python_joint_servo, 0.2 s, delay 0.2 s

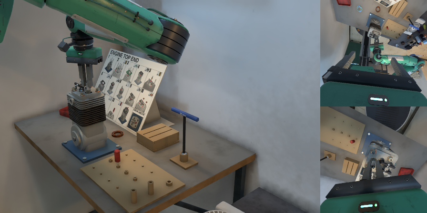R joints 54 38 -82 127 58 -94 66, 389 -116 249, 0 0 -100, -33 94 0, 12. L joints 112 -4 -119 50 -27 103 -135, 603 -61 559, -55 -7 -83, -1 -100 9, 110. Torso joints 819. Base. Camera -347 -987 610, 74 56 -38, 60 -80 -1
right.servo_j([0.946, 0.666, -1.437, 2.211, 1.016, -1.646, 1.151])
right.gripper.move(0.012)
left.servo_j([1.950, -0.062, -2.075, 0.878, -0.472, 1.799, -2.355])
left.gripper.move(0.110)
torso.move(0.819)
base.move(0.000, 0.000, 0.000)

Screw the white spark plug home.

right.servo_j([0.963, 0.667, -1.454, 2.209, 1.024, -1.631, 1.063])
right.gripper.move(0.008)
left.servo_j([1.950, -0.060, -2.076, 0.880, -0.472, 1.797, -2.356])
